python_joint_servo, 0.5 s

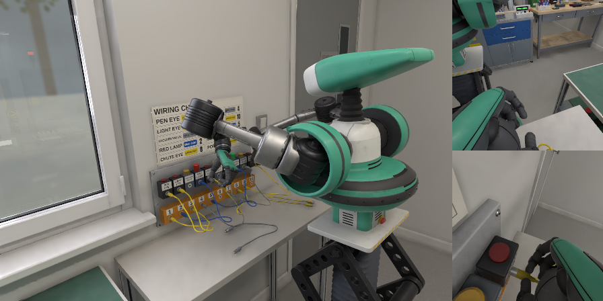R joints 106 27 -116 86 -107 87 -21, 584 -170 196, 36 14 -92, -1 -99 -15, 2, tips 19 34 107, 19 57 108, 6 45 63, -10 43 56, -22 42 51. L joints 122 35 -126 100 -57 112 66, 374 251 278, 7 53 -84, 100 1 9, 13, tips 18 -27 106, 17 -67 107, 7 -43 74, -10 -40 66, -21 -39 59. Torso joints 317. Base. Camera -371 810 666, 74 -61 -27, -65 -76 -5
right.servo_j([1.854, 0.467, -2.031, 1.500, -1.867, 1.518, -0.358])
right.gripper.move(0.002)
right.move_thumb(0.019, 0.034, 0.107)
right.move_index(0.019, 0.057, 0.108)
right.move_middle(0.006, 0.045, 0.063)
right.move_ring(-0.010, 0.043, 0.056)
right.move_little(-0.022, 0.042, 0.051)
left.servo_j([2.134, 0.610, -2.191, 1.739, -0.994, 1.952, 1.157])
left.gripper.move(0.013)
left.move_thumb(0.018, -0.027, 0.106)
left.move_index(0.017, -0.067, 0.107)
left.move_middle(0.007, -0.043, 0.074)
left.move_ring(-0.010, -0.040, 0.066)
left.move_little(-0.021, -0.039, 0.059)
torso.move(0.317)
base.move(0.000, 0.000, 0.000)

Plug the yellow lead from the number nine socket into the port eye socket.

right.servo_j([1.857, 0.473, -2.032, 1.516, -1.867, 1.521, -0.349])
right.gripper.move(0.000)
right.move_thumb(0.018, 0.042, 0.102)
right.move_index(0.020, 0.049, 0.103)
right.move_little(-0.021, 0.042, 0.051)
left.servo_j([2.135, 0.612, -2.191, 1.743, -0.994, 1.951, 1.159])
left.move_thumb(0.017, -0.027, 0.106)
left.move_index(0.017, -0.066, 0.108)
left.move_middle(0.007, -0.044, 0.073)
left.move_little(-0.022, -0.040, 0.059)
